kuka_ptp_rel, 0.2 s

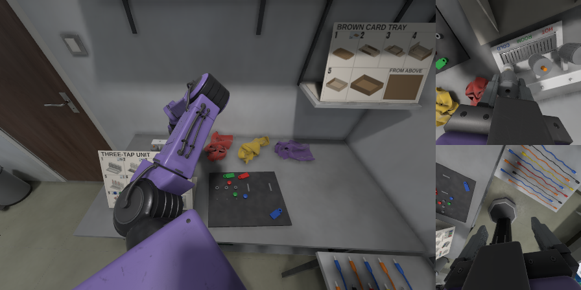R joints 168 33 40 112 -3 -99 76, 392 -161 492, 0 0 -100, 0 -100 0, 94. L joints 116 23 -60 90 76 -62 122, 300 663 183, -1 0 -100, -36 93 0, 40. Torso joints 824. Base. Head 53 45. Camera 99 65 782, 42 56 -71, 80 -60 0

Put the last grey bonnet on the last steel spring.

L: PTP_REL {A1 -1.17, A2 0.97, A3 1.25, A4 -0.90, A5 0.10, A6 1.09, A7 -0.38}
L: GRIP(29.9)
